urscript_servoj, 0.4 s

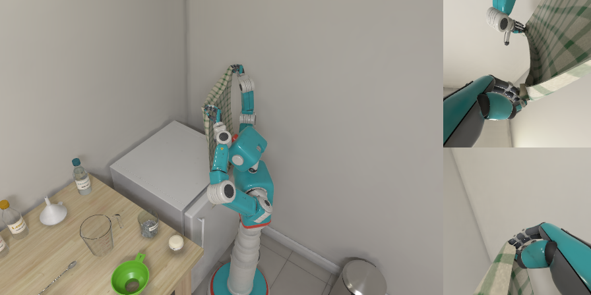R joints 57 114 29 87 27 -95 80, 45 -498 548, 65 -74 -19, -67 -67 31, 0, tips 11 28 80, 14 38 82, 3 39 82, -8 35 81, -18 36 72. L joints 133 9 -60 96 48 -26 -3, 217 -163 545, 72 -67 17, 68 65 -35, 0, tips 9 -29 81, 13 -38 83, 3 -34 82, -9 -32 80, -18 -33 72. Torso joints 357. Camera 400 939 1322, -17 -73 -66, -98 18 5
servoj([0.9937, 1.9905, 0.5035, 1.5257, 0.4713, -1.6659, 1.3948]) # right
rq_move(254) # right
set_thumb([0.011, 0.028, 0.080]) # right
set_index([0.014, 0.038, 0.082]) # right
set_middle([0.003, 0.039, 0.082]) # right
set_ring([-0.008, 0.035, 0.081]) # right
set_little([-0.018, 0.036, 0.072]) # right
servoj([2.3147, 0.1594, -1.0529, 1.6832, 0.8454, -0.4617, -0.0480]) # left
rq_move(255) # left
set_thumb([0.009, -0.029, 0.081]) # left
set_index([0.013, -0.038, 0.083]) # left
set_middle([0.003, -0.034, 0.082]) # left
set_ring([-0.009, -0.032, 0.080]) # left
set_little([-0.018, -0.033, 0.072]) # left
set_torso([0.357])

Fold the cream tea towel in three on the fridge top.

servoj([0.8377, 1.8961, 0.4765, 1.4431, 0.4498, -1.4802, 1.5287]) # right
rq_move(255) # right
set_thumb([0.011, 0.032, 0.079]) # right
set_index([0.014, 0.034, 0.081]) # right
set_middle([0.003, 0.038, 0.082]) # right
set_ring([-0.008, 0.036, 0.081]) # right
servoj([2.2464, 0.0036, -1.1364, 1.4235, 0.6910, -0.3956, -0.1183]) # left
set_thumb([0.011, -0.035, 0.078]) # left
set_index([0.013, -0.031, 0.080]) # left
